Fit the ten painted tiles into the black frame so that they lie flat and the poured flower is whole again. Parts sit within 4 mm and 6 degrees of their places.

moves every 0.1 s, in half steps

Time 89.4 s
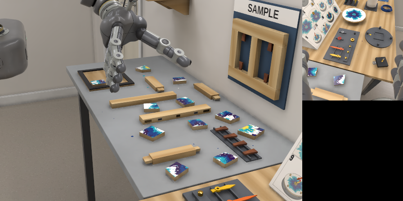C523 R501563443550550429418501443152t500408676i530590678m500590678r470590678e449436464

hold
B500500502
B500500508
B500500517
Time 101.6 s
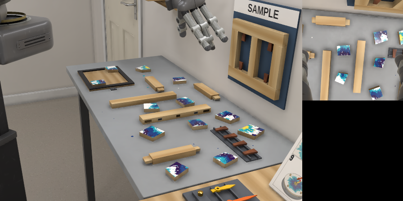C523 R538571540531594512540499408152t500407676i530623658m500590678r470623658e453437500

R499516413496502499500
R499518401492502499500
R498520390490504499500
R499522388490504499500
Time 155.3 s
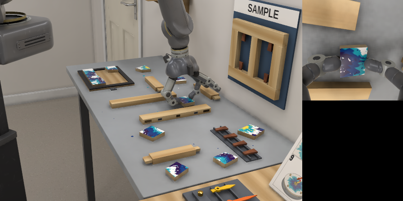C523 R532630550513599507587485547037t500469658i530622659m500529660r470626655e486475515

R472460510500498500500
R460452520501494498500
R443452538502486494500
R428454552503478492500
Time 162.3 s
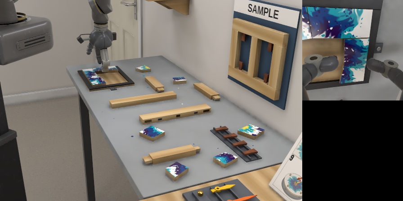C523 R449624631495598518464481592046t500465658i530624657m500534660r470625657e459481557

R561464469509504484500
R577470464513508481500
R585476461513508481500
R592480457511508480500
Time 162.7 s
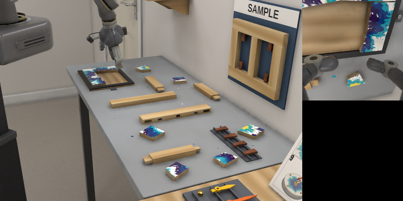C523 R467617623510596527466477591046t500465658i530624657m500534660r470625657e453468553

R600484457508508484500
R602488460502508488500
R604494459498508493500
R606498459497508497500
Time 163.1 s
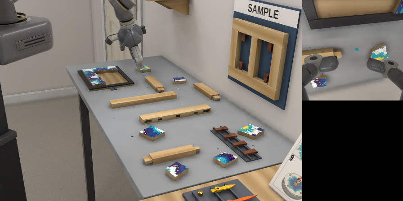C523 R490615614518594528470478593046t500465658i530624657m500534660r470625657e455465548

R606502459494508498500
R607502464492508497500
R605506469492508497500e566534452
R602510473494506498500e559538461
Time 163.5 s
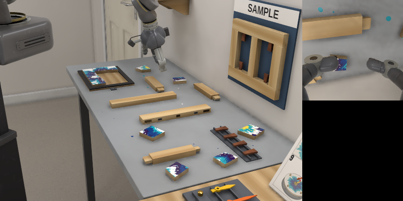C523 R514616606521595521476484596046t500465658i530624657m500534660r470625657e471471537

R589514479497504497500e544536475
R571514490499504497500
R549514497
R535512503
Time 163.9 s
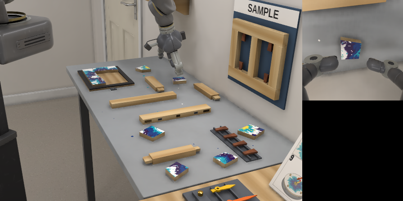C523 R528619604522595520478485596046t500465658i530624657m500534660r470625657e480480533

R518508504501500498500
R504502501
hold
hold
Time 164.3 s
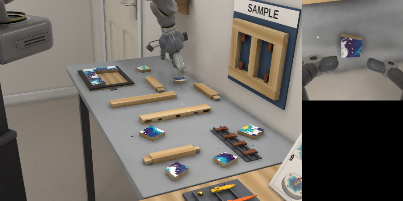C523 R530620604523595520477485596046t500465658i530624657m500534660r470625657e481481533

R503512503
R504524506
R504528508
R504528508
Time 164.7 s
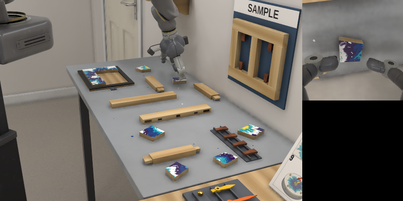C523 R531625606523595520477485596046t500465658i530624657m500534660r470625657e482485534

R505524504
R504524501
R504520501
R503518499
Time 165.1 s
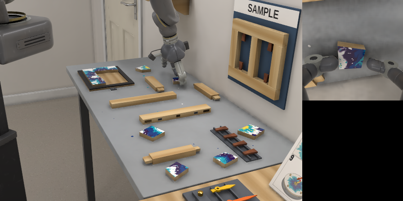C523 R531630606523595520477485596046t500465658i530624657m500534660r470625657e482490536

R502510501
hold
hold
hold
Rt500503500m500495500
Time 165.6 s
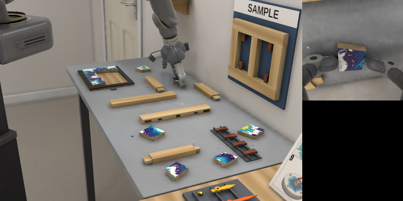C523 R532631606523595520477485596046t500465658i530624657m500534660r470625657e483491536

hold
Rm500495500
Rt500506500m500495500
Rm500495500
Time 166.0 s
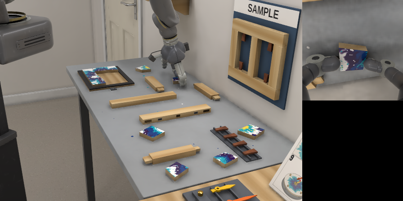C523 R532631606523595520477485596037t500468658i530624657m500528661r470625657e483491536

Rt500501500m500499500
Rt500502498i500498502m500494497r500497503
R500502500i500495505r500496504
Rt500503498i500493506m500494497r500495504
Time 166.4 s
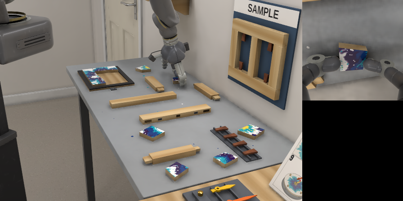C523 R532631606523595520477485596036t500468658i530622660m500528660r470622659e483491536

Rt500504499m500493498r500493506
Rr500493505
Rt500505499i500496503m500492497r500493505
Ri500495503m500491496r500494504
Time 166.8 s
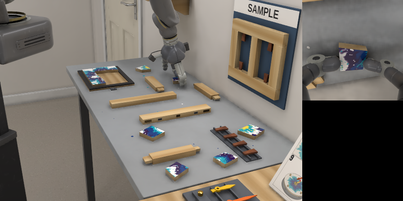C523 R532631606523595520477485596036t500468658i530616664m500528660r470614665e483491536

Ri500508493r500509492
Rt500505498i500509492r500509493
Rm500491497r500509493
Ri500505496
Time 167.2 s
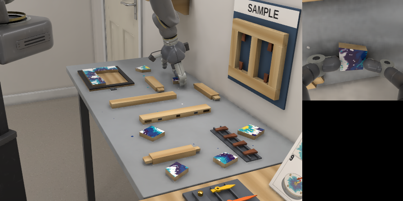C523 R532631606523595520477485596036t500468658i530623658m500528660r470622659e483491536

Ri500502499r500503498
Ri500501499r500503498
hold
hold
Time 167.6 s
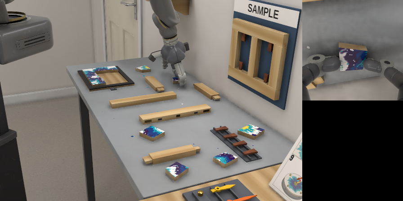C523 R532631606523595520477485596036t500468658i530621660m500528660r470625656e483491536

hold
hold
R498486499
R494472498500502500500
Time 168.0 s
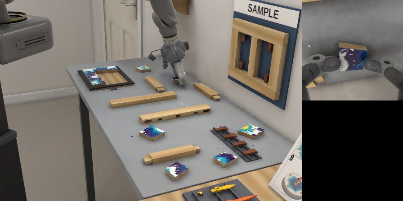C523 R531629606523595520478485596036t500468658i530620661m500528661r470625656e482490536

R480456498500504500500
R459448497501510503500
R437446498505524504500
R419454496508536507500
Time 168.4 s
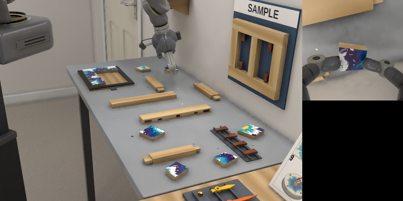C523 R523619605524595520487483598036t500468658i530620661m500528661r470625656e475477537

R410464500513544511500
R410474504516548514500
R413482509518548516500
R413488515518550516500
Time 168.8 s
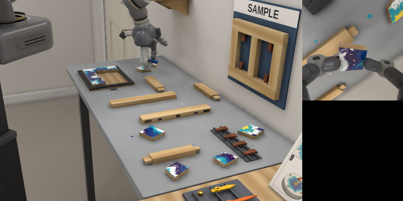C523 R501612606522594524530470591036t500468658i530620661m500527661r470625656e460464543

R413494522515552518500
R413498526511552518500
R417504529501550515500
R421508535492550512500
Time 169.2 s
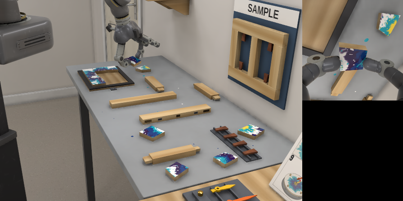C523 R481612612520596521566471569036t500468658i530620661m500527661r470625656e445461552

R428512539483548507500e431526557
R437516538476542503500e434540560
R448520536472536497500e435552563
R455522536470532494500
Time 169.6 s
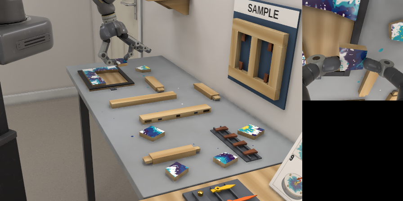C523 R468616620522598497586482548036t500468658i530620661m500527661r470625656e431469565

R463524530473524493500
R471528524479516493500
R480530515489510494500
R489530507495504496500
